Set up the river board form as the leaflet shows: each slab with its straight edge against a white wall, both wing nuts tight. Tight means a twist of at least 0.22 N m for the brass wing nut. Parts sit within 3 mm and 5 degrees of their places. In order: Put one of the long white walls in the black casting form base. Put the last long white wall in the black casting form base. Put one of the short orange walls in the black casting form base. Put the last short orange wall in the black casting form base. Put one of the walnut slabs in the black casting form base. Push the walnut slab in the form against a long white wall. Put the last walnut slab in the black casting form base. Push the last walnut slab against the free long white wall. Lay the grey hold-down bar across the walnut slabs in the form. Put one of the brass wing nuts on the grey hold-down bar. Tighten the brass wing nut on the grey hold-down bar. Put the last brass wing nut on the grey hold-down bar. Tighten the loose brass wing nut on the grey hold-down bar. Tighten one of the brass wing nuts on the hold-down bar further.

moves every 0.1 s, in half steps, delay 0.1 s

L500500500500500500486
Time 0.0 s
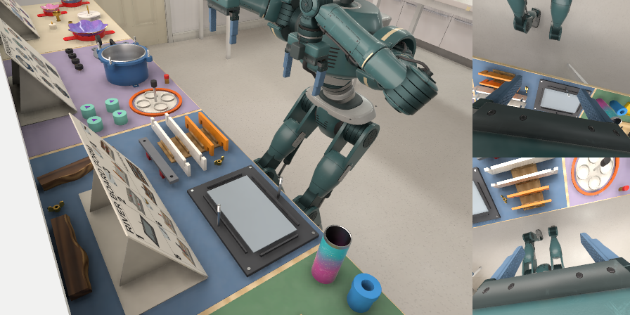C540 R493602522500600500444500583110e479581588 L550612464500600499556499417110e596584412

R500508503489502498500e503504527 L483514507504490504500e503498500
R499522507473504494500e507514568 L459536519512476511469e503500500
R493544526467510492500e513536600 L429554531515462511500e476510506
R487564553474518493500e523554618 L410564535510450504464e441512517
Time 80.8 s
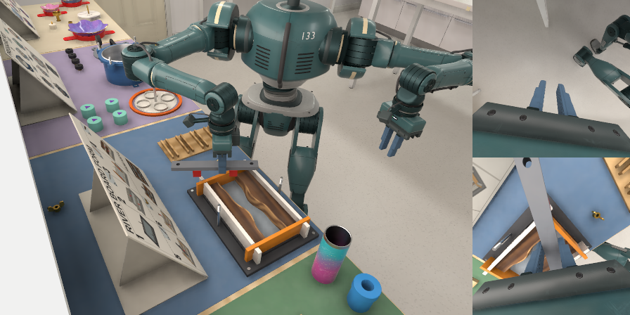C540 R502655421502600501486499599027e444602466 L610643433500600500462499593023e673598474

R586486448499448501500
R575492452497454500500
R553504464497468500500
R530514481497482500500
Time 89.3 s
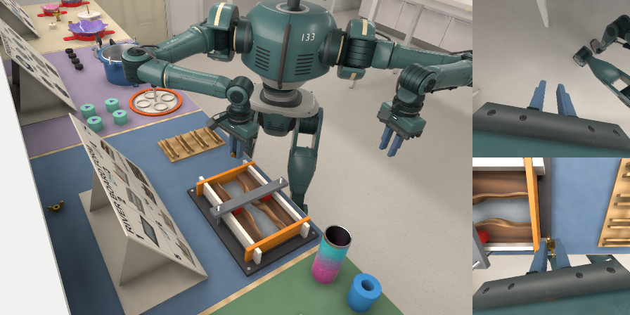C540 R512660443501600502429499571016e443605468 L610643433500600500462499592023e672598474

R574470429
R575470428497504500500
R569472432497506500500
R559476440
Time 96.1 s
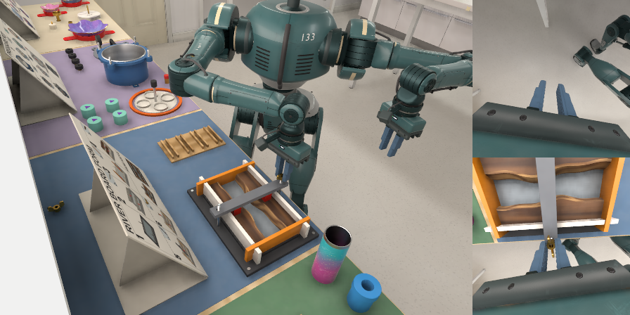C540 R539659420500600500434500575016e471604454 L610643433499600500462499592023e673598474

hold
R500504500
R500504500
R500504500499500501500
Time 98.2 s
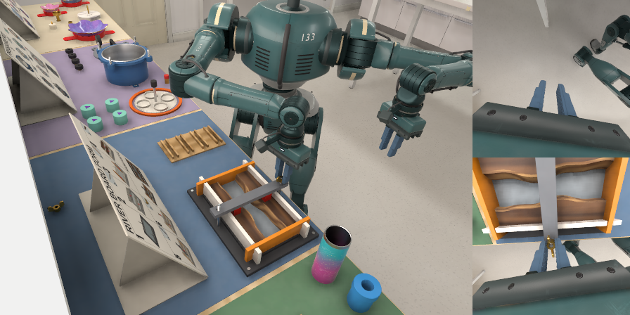C540 R539661420500600499434500575016e472605454 L610643433499600500462499592023e673598474

R500500500500500500508
R500500500500500500512
R500494500
R501486499501500499518
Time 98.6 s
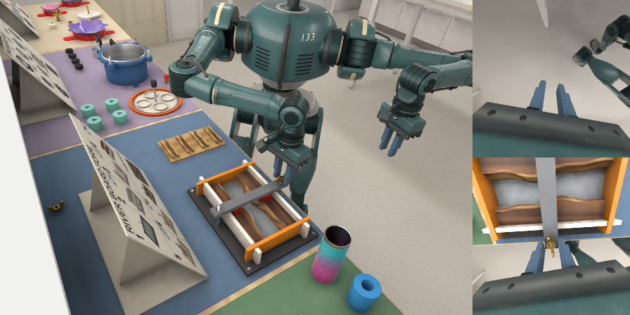C540 R539660420500600499434500575034e472604454 L610643433499600500462499592023e673598474

R507486495
R515494492501500499500
R524498497501502499500
R529500507500506500500
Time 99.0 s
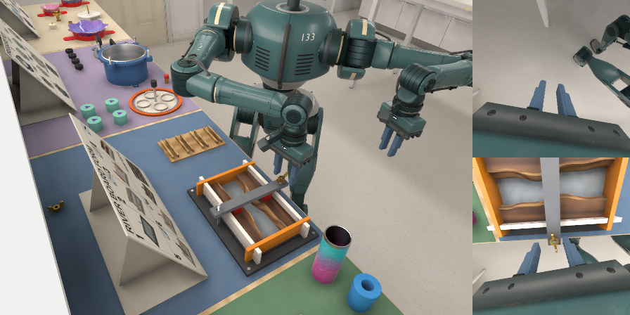C540 R542658419501600500434500575044e474604453 L610643433499600500462499592023e673598474

R531500501500510500500
R530500487500510500500
R521502473500510500500
R512502465500508500500
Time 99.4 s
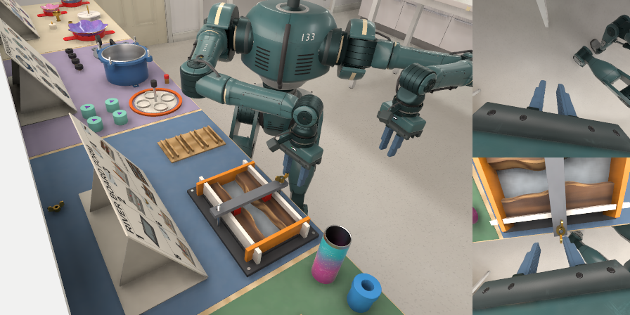C540 R547659417500600501440500580045e481604452 L610643433500600500462500593023e672598474

R496500462500508500500
R481500467499510499500
R470500476499510499500
R465502479499510501500
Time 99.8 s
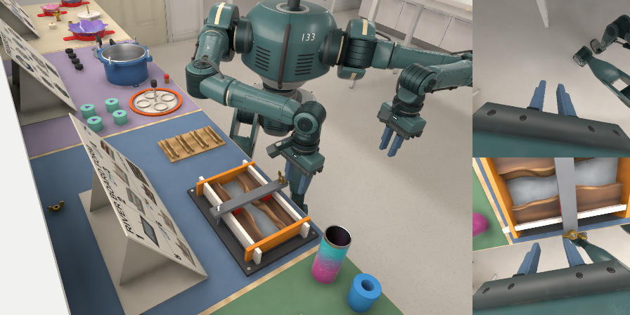C540 R545659411501600501445500584044e482604452 L610643433499600500462499593023e673598474

R463500488499508501500
R462500504500508500500
R470498521500508500500
R479500532500510500500
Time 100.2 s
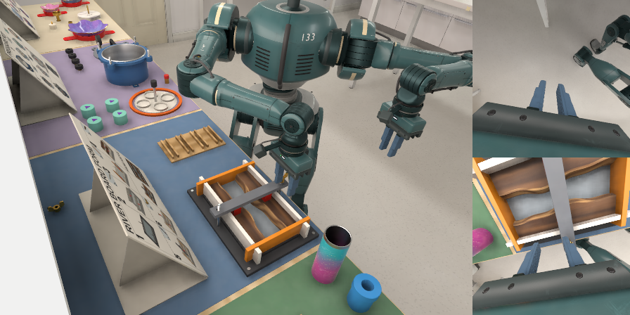C540 R538659411501600500451501587044e475604453 L610643433499600500462499593023e673598474

R495500536501510501500
R510500533501508501500
R524500527501508501500
R531500520500508500500
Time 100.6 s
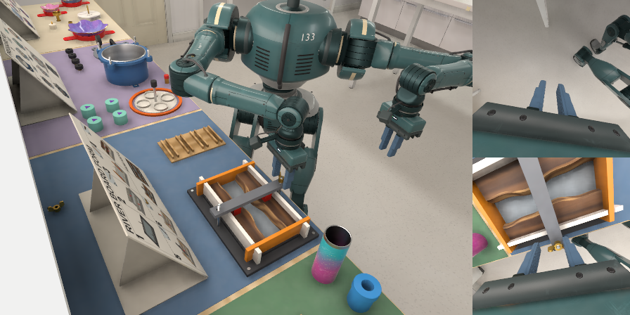C540 R538659417500600500457500590044e473604454 L610643433499600500462499593023e672598474

R535500509500510500500
R537500498500510500500
R530502484500510500500
R518502471500510500500
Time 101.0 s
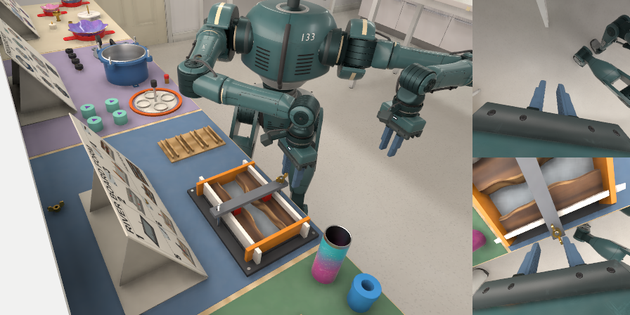C540 R546659417500600500464500593045e479604453 L610643433499600500462499592023e672598474

R502502464500510500500
R490500464499508499500
R477500472499508499500
R468500479500510500500
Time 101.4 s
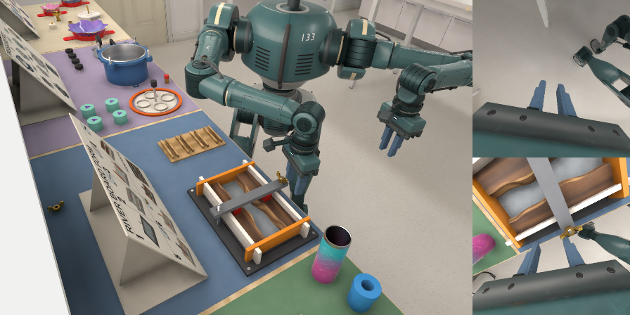C540 R544659410501600500470500595044e481604452 L610643433499600500462499592023e673598474

R461500489500510500500
R456500495500510500500
R461500511500508500500
R472500526500508500500
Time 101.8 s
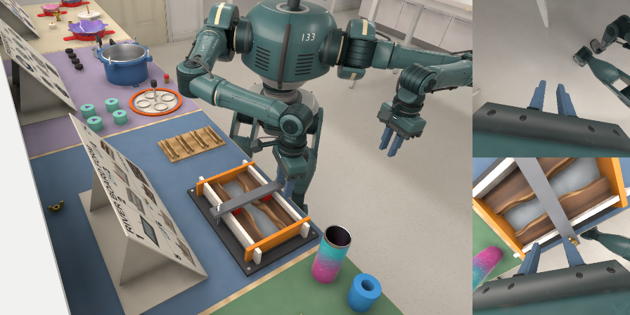C540 R536659410501600500477500597044e474604453 L610643433499600500462499593023e673598474

R488500535499508501500
R498500536500508503500
R504500528501506501500
hold
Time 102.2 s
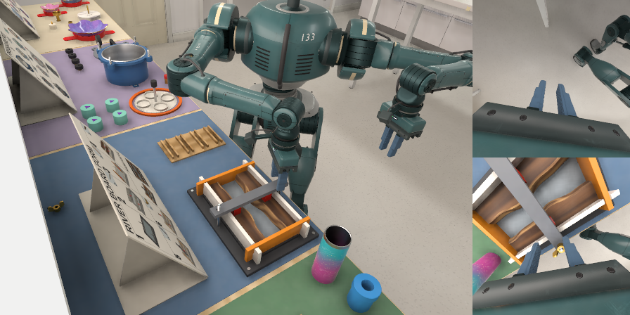C540 R535659416501600499483501599044e470604454 L610643433499600500462499593023e673598474

hold
hold
hold
R514500505500504500500
R527500508500508500500
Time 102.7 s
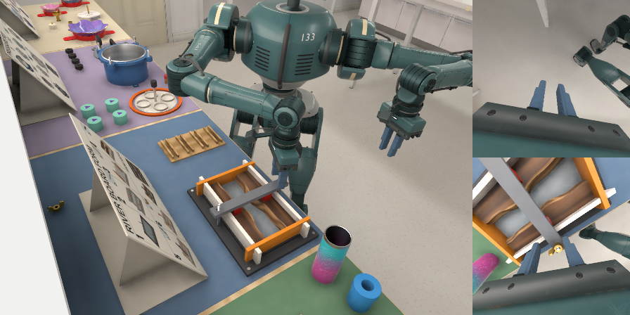C540 R535659416500600500484500599044e471604454 L610643433499600500462499592023e673598474

R536500505500510500500
R537500498501510499500
R533500487501510499500
R523500475500510500500
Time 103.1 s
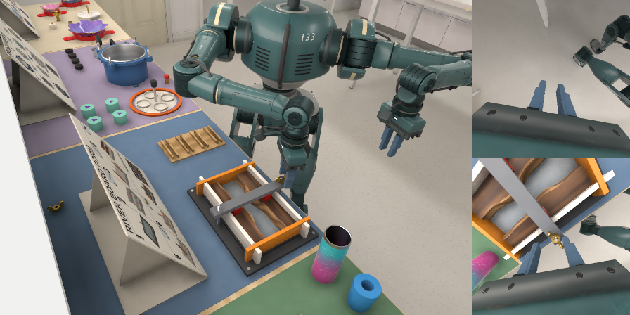C540 R542659417501600500490500600044e478604453 L610643433499600500462499592023e673598474

R508500467499510499500
R495500463499510499500
R479500470499510499500
R466502481499508501500
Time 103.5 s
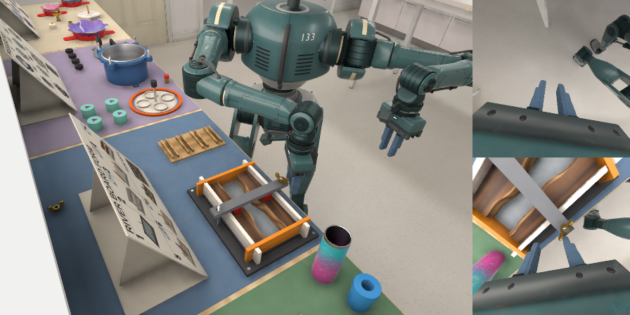C540 R543659411501600501498499600045e480604452 L610643433499600500462499592023e673598474

R461502489499508501500
R462502498500510500500
R461502508500510500500
R466502520499508501500
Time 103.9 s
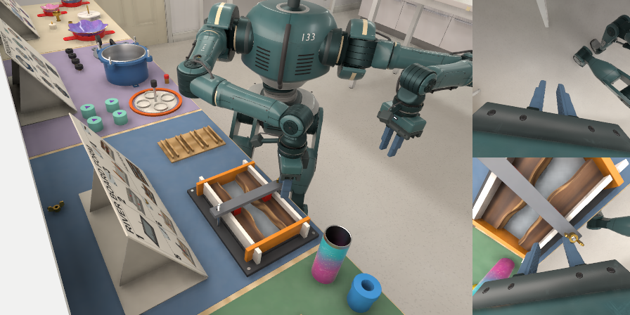C540 R536659409501600500505500600044e474604454 L610643433499600500462499592023e673598474

R480500531499508501500
R496500537500510500500
R512500535503510500500
R524500527503508500500
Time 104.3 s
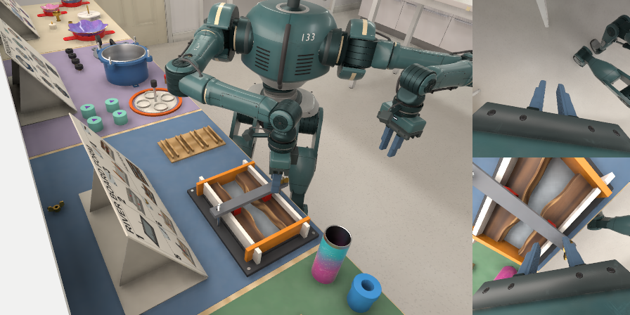C540 R533659415501600499512501599044e469604455 L610643432499600500462499593023e673598474

R533500514501508501500
R536500502500508500500
R536500492501508499500
R530500484500510500500
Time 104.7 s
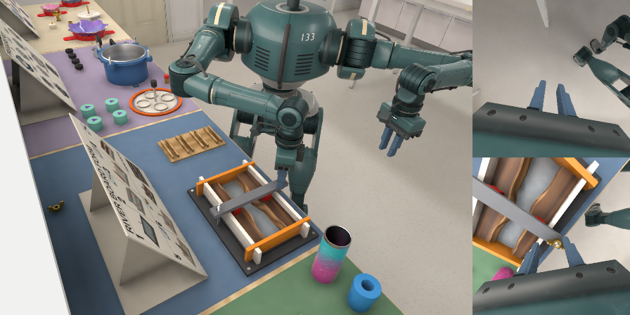C540 R539659417500600500518500598044e474604453 L610643433500600500462499592023e672598474

R517500472500510500500
R501500466499510499500
R485500465499510499500
R473500470499510499500
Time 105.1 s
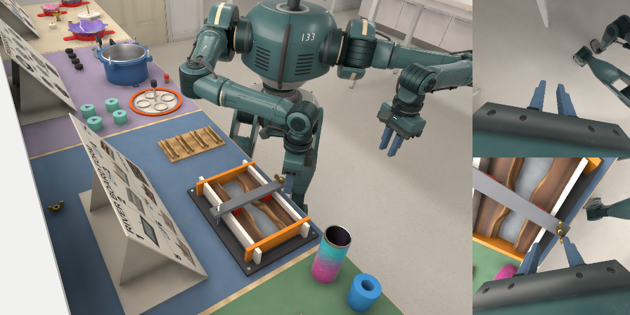C540 R542659412501600500525500597045e479604453 L610643433499600500462500592023e673598474

R464500484500510500500
R462500498499510501500
R462502509499508501500
R464502516500508500500
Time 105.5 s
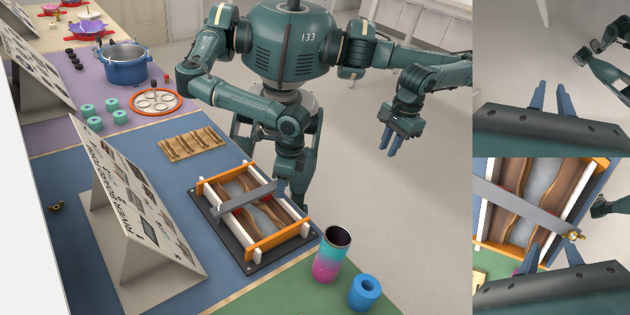C540 R535659409501600500532500595044e473604454 L610643433499600500462499593023e673598474

R475502528500508500500
R491500537500508500500
R508500536501506501500
R516500530
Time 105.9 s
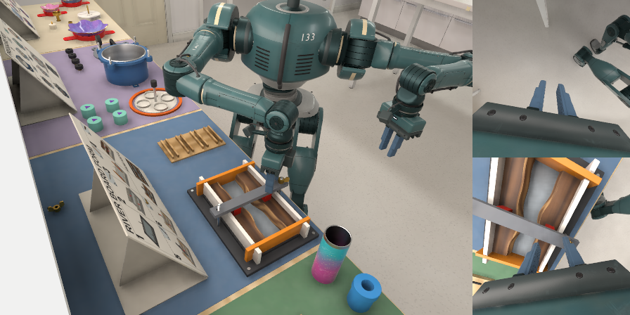C540 R531660415501600499538501593044e467605455 L610643433499600500462499593023e673598474

R511496521
R501492511
hold
R497498500
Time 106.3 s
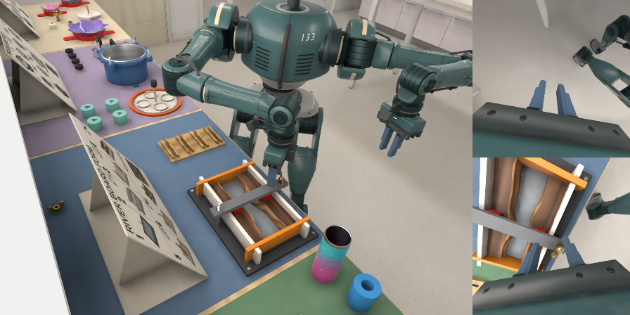C540 R532659419500600500538500592044e467604455 L610643433499600500462499592023e673598474

hold
hold
R481480507497504500500
R454464515493510502503
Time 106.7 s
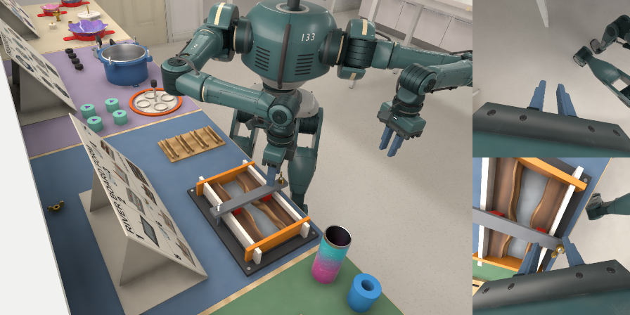C540 R531657419500600499539501592044e465603456 L610643433499600500462499592023e673598474

R421474526489518501500
R391498534486524501496
R375508541485528502500
R369510544483528501500
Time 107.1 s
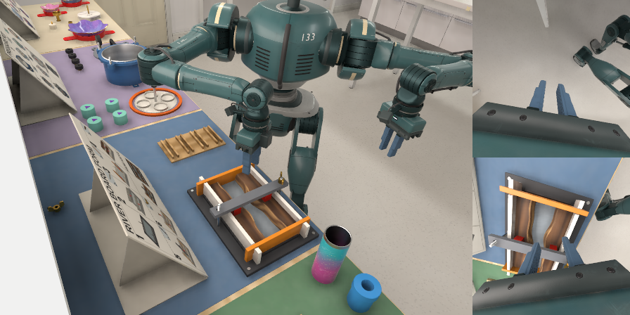C540 R509655426499599489554510584043e444602466 L610643433499600500462499593023e673598474

R372510541483528501500
R373508537483528498500
R373506537483528498500
R372506541483528498503
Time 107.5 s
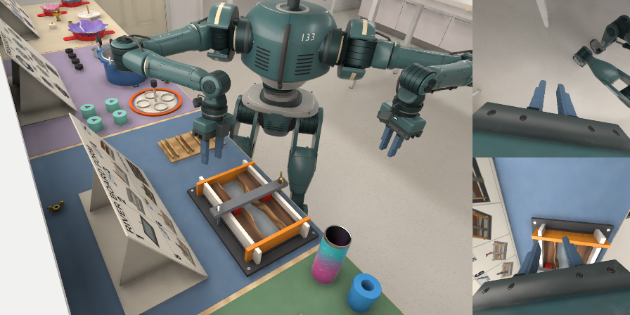C540 R482656435496597476570520569043e423603490 L610643433499600500462499592023e673598474

R373506542483526495500
R371506543483526495496
R370506540481526494500
R373506537481526494500
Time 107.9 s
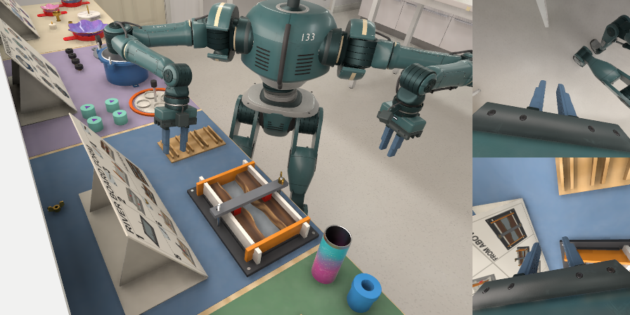C540 R455657444494593464582525551040e412604522 L610643433499600500462499592023e673598474

R374506530481526491500
R371510521482524490500
R371516506481522488500
R373524489479522487500
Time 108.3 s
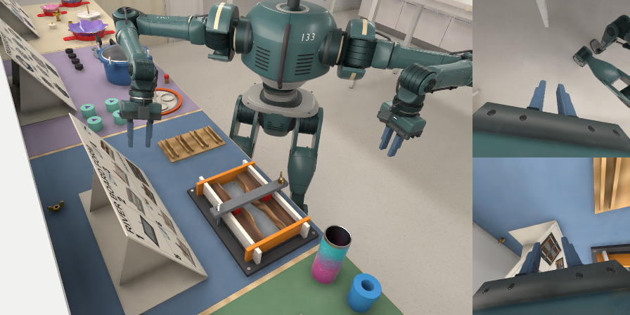C540 R428660448494588452592524532040e414601546 L610643433499600500462499592023e673598474

R380528463478522486500
R389528444476522484500
R401528425478524483500
R410526411478524483500
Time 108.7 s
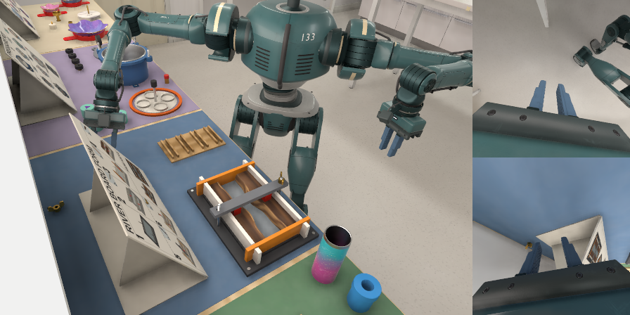C540 R403666438494580440598516512040e413602543 L610643433499600500462499592023e673598474

R421522397479526481500e491522411
R430516386481528483500e499524397
R448506381485530487500e505522386
R466504391491528489500e512520390
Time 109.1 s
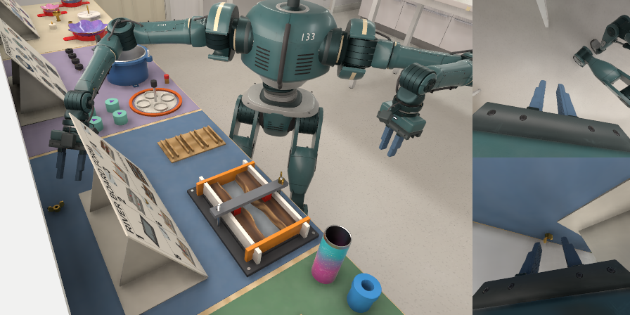C540 R388670416490572431599505491040e412607522 L610643433500600500462499593023e673598474

R481506419494522492500
R493516451497514495500
R500514476
R502506489
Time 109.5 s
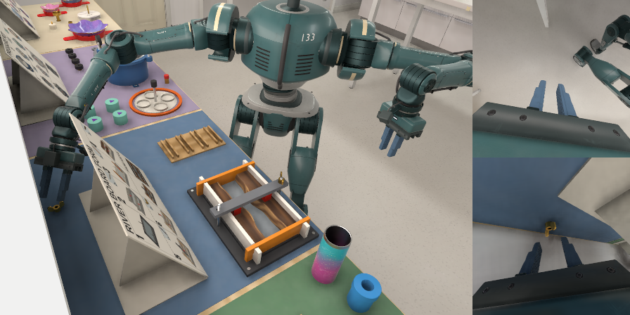C540 R385672404486570430598500480040e415610510 L610643433499600500462499592023e673598474

hold
hold
hold
hold
R503520500500502500500
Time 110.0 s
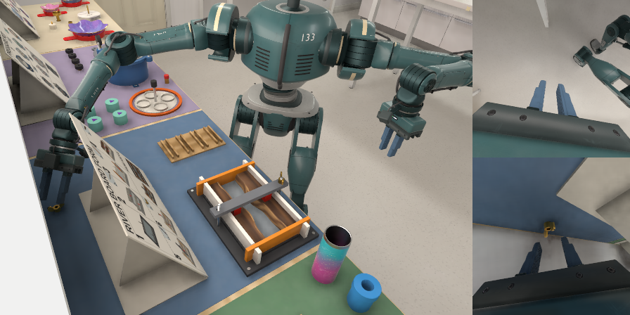C540 R385672404486570430598500480040e415610509 L610643433499600500462499593023e673598474

R503538500500504500500
R501542501
R500530503
R499516501
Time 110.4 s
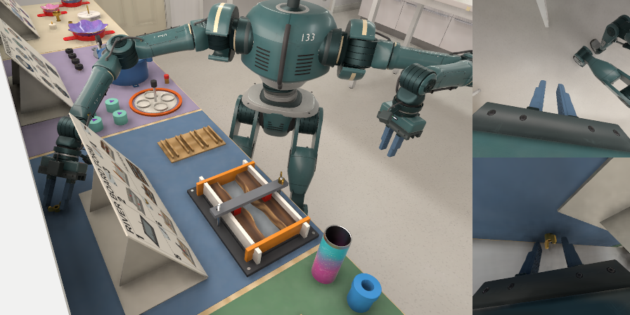C540 R385679404485570430598500478040e416613508 L610643433499600500462499593023e672598474

R500506500
hold
R501500499500500500460
R500500500
hold
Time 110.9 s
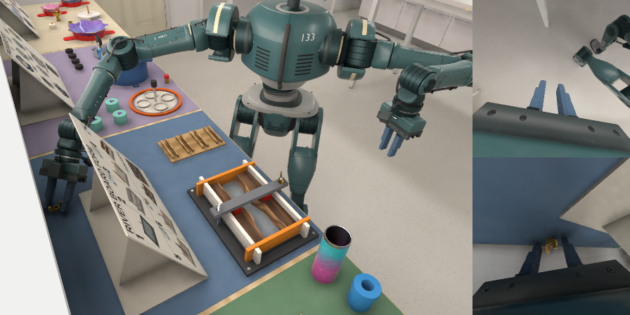C540 R385680404485570430598500478035e416613508 L610643433499600500462499593023e673598474

hold
hold
hold
hold
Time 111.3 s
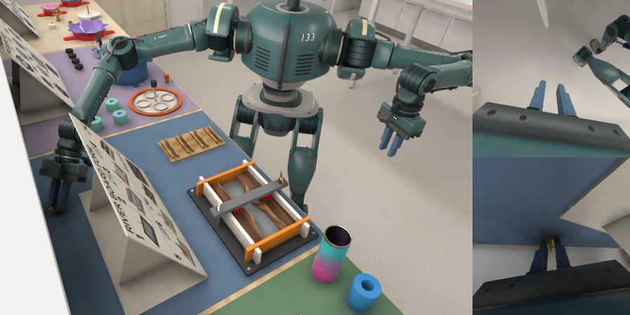C540 R385680404485570430598500478015e416613508 L610643433499600500462499592023e673598474

hold
R502466510495494503500
R504432522486488506500
R504404538479482508500
R507398546475476510500
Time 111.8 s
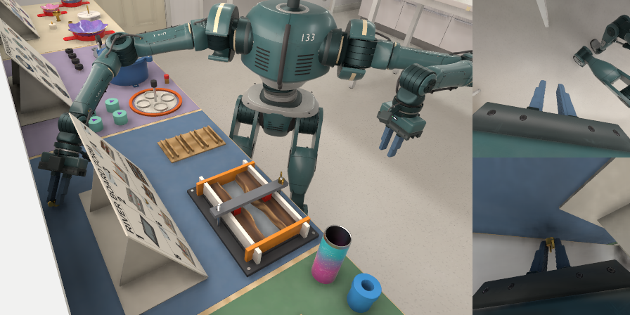C540 R386671407486565425599502484015e413609518 L610643433499600500462499592023e673598474

R508392545475474510500
R509388538479474508500
R511384523483478507500
R516382509488480505500
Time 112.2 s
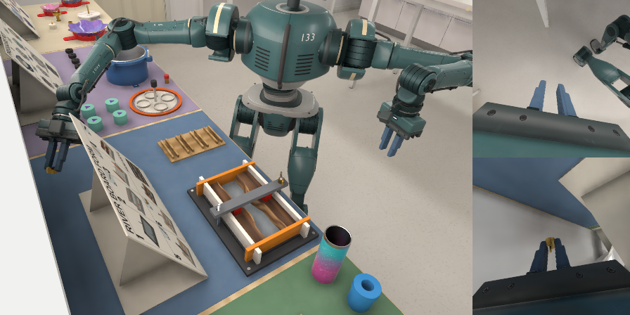C540 R387648416497552414600508501015e412605534 L610643433499600500462499592023e673598474

R519382493493482505500
R523384483496484504500
R528392474499486504500
R538400467499488504500
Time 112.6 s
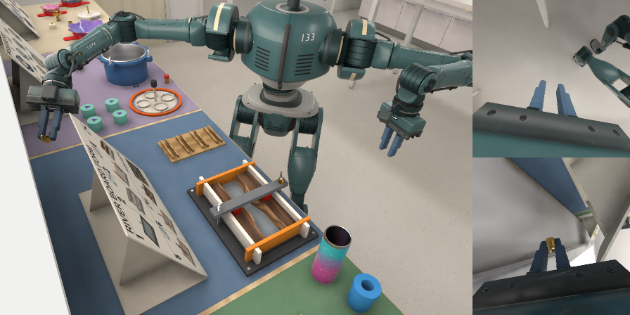C540 R391623414506547412599511513015e412602532 L610643433499600500462499592023e672598474

R557414463502488504500e500484457
R577432462504488501500e502482456 Le500492503
R597460469506486500500e504486463
R611488475507486501500e504492471
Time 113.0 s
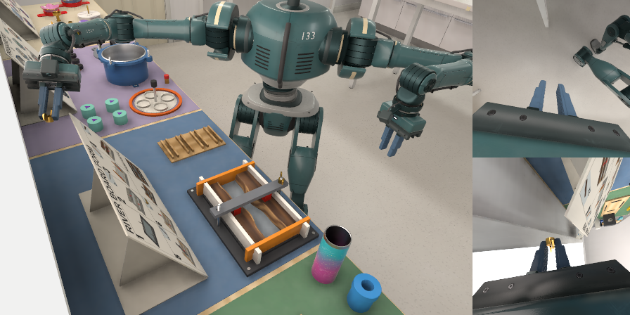C540 R405606406513549414597513522015e412599524 L610643433500600500462500593023e673597474

R615514479509488502500
R617530481510488501500
R611546481511488499500
R608552481511488499500
